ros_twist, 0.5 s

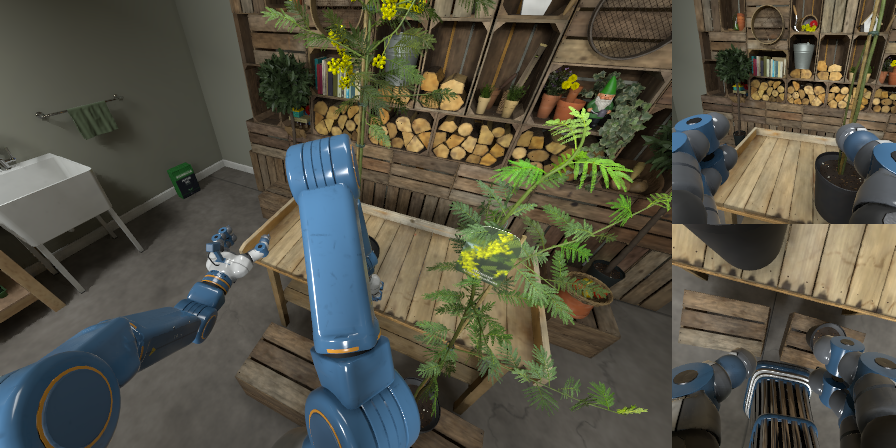R 158 -553 1087, 1 -32 -95, -98 -18 5, 42, tips 0 -33 116, 15 31 118, -15 32 118. L 435 -403 1315, 20 -97 10, -98 -19 10, 80, tips 0 52 116, 15 -50 118, -15 -50 118. Camera 19 -75 1771, 34 -68 -65, -90 -44 0

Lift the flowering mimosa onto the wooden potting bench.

right_twist: {linear: {x: -0.002, y: 0.019, z: -0.015}, angular: {x: 0.01, y: 0.01, z: -0.20}}
right_gripper: {position: 0.042}
right_thumb: {thumb_x: 0.000, thumb_y: 0.000, thumb_z: 0.000}
right_index: {index_x: 0.000, index_y: 0.000, index_z: 0.000}
right_middle: {middle_x: 0.000, middle_y: 0.000, middle_z: 0.000}
left_twist: {linear: {x: 0.000, y: 0.000, z: 0.000}, angular: {x: 0.00, y: 0.00, z: 0.00}}
left_gripper: {position: 0.080}
left_thumb: {thumb_x: 0.000, thumb_y: 0.000, thumb_z: 0.000}
left_index: {index_x: 0.000, index_y: 0.000, index_z: 0.000}
left_middle: {middle_x: 0.000, middle_y: 0.000, middle_z: 0.000}
